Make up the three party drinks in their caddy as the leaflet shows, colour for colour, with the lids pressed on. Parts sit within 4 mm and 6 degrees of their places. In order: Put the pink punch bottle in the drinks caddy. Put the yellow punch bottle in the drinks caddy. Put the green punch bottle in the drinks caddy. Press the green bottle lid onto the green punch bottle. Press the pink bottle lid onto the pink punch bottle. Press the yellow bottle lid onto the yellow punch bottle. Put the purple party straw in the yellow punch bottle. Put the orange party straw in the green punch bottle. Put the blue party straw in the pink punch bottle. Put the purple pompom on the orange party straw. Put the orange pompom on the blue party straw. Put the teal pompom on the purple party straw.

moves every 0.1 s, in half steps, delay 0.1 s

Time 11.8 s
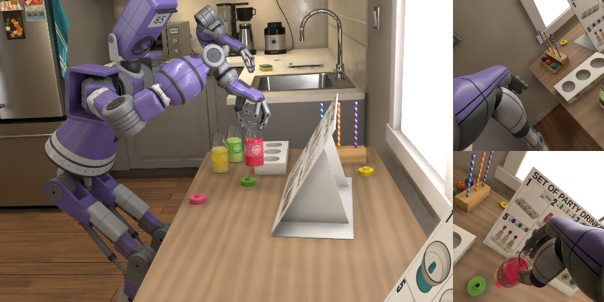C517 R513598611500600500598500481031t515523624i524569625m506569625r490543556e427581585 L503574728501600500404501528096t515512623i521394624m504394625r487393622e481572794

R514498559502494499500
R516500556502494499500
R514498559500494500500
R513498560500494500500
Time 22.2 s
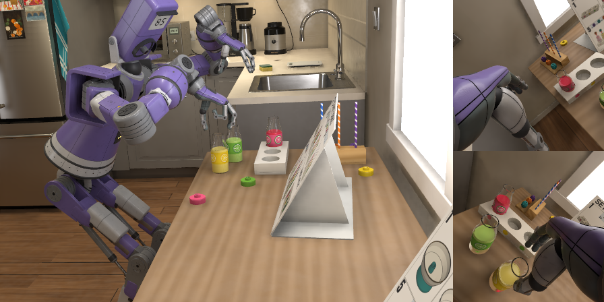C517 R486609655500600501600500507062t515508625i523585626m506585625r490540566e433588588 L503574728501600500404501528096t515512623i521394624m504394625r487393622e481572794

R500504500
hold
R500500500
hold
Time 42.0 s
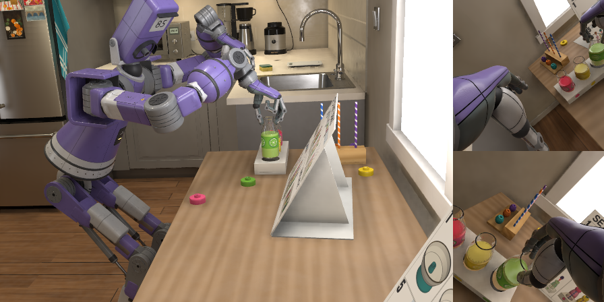C517 R528605651500600500600500499031t515522624i524567625m506568625r490543556e451584603 L503574728501600500404501528096t515512623i521394624m504394625r487393622e481572794

hold
R501502502
R501506502
R500508500
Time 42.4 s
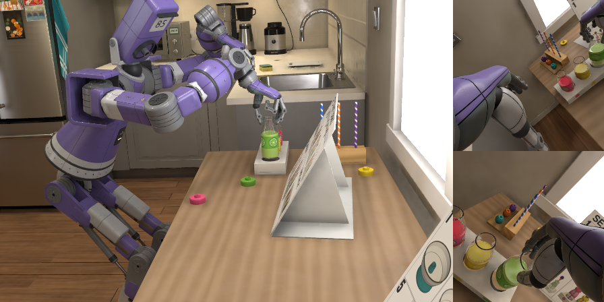C517 R528605651500600500600500499031t515522624i524567625m506568625r490543556e451584603 L503574728501600500404501528096t515512623i521394624m504394625r487393622e481572794

R499508498
R500510500
R500512500
R500510500
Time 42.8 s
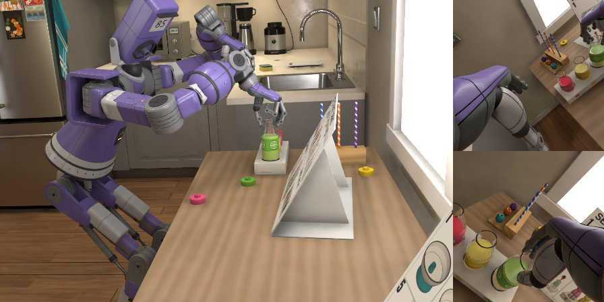C517 R528608651500600500600500499031t515522624i524567625m506568625r490543556e451586603 L503574728501600500404501528096t515512623i521394624m504394625r487393622e481572794

R500510500
R500508500
R500508500
R500508500
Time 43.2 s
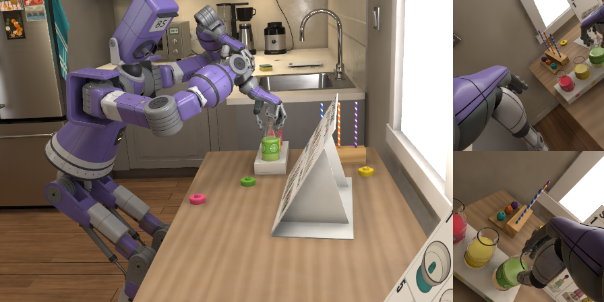C517 R528610651500600500600500499031t515522624i524567625m506568625r490543556e451586603 L503574728501600500404501528096t515512623i521394624m504394625r487393622e481572794

R498510501
R498510501
R500512500
R502510499
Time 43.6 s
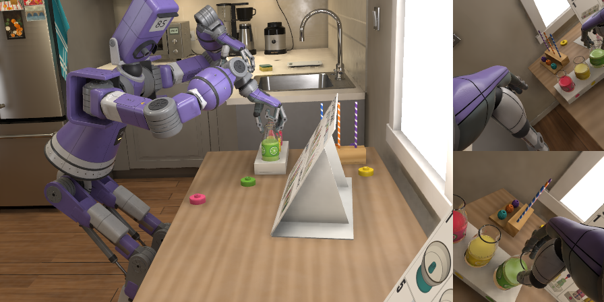C517 R528613651500600500600500499031t515522624i524567625m506568625r490543556e450588603 L503574728501600500404501528096t515512623i521394624m504394625r487393622e481572794

R502510499
R500508500
R500510500
R498508501
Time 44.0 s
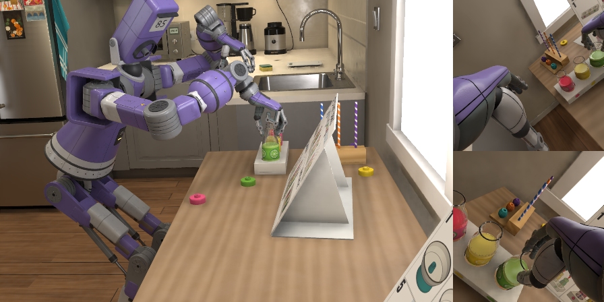C517 R528615651501600500600499499031t515522624i524567625m506568625r490543556e450589602 L503574728501600500404501528096t515512623i521394624m504394625r487393622e481572794

R500498500
hold
hold
hold
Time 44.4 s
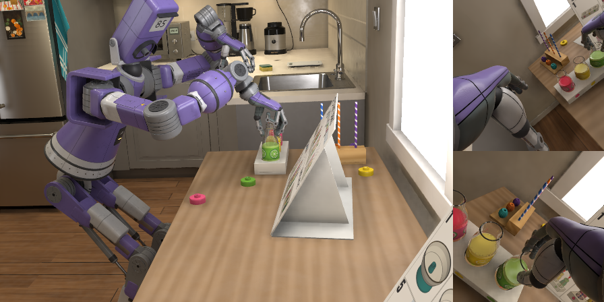C517 R528615651500600500600500499031t515522624i524567625m506568625r490543556e450589603 L503574728501600500404500528096t515512623i521394624m504394625r487393622e481572794

hold
hold
R499500498t502521495i499490497m500489496
R497500499t501508499i499496499m500496499
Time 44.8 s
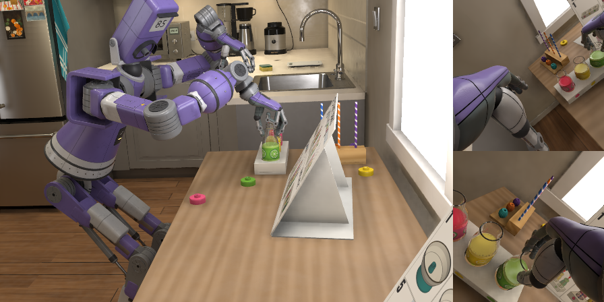C517 R528615651500600500600500499031t515522624i524567625m506568625r490543556e450589603 L503574728501600500404501528096t515512623i521394624m504394625r487393622e481572794

Rt500499500i500501500m500501500
Rt500499500i500501500
Rt500499500i500502500m500502500
Rt500498500i500502500m500502500
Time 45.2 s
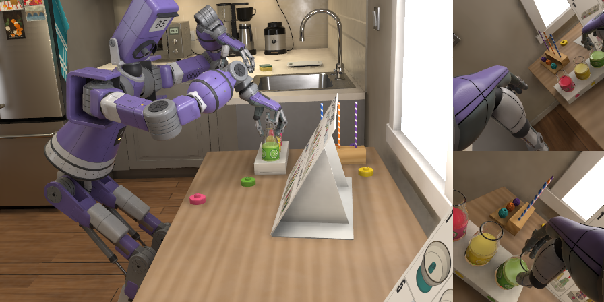C517 R528615651500600500600500499035t515519625i524569625m506570625r490543556e450589602 L503574728501600500404501528096t515512623i521394624m504394625r487393622e481572794

Rt500496500i500506500m500506500r500500501
Rt500491500i500512500m500511500r500499505
Rt500488500i500515500m500514500r500497506
Ri500512500m500511500r500498507
